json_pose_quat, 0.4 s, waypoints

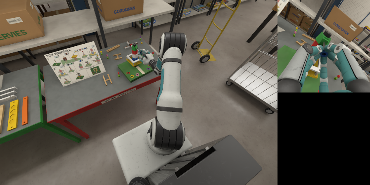R 747 -251 241, 99 13 -1, 12 -93 -34, 15, tips 0 -14 147, 14 -5 147, 10 13 147, -9 13 147, -14 -4 147. Base. Camera 6 152 888, 49 -25 -83, -46 -89 0
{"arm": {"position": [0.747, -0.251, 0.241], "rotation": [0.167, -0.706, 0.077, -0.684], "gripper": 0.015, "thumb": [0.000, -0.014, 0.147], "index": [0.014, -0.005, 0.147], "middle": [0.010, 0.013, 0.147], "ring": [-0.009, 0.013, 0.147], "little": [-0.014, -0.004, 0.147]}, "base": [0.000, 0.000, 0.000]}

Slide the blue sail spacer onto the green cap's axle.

{"arm": {"position": [0.752, -0.250, 0.241], "rotation": [0.169, -0.702, 0.078, -0.688], "gripper": 0.000, "thumb": [0.001, -0.007, 0.143], "index": [0.004, -0.003, 0.141], "middle": [0.004, 0.005, 0.141], "ring": [-0.004, 0.004, 0.143], "little": [-0.004, 0.001, 0.142]}, "base": [-0.001, 0.000, 0.000]}
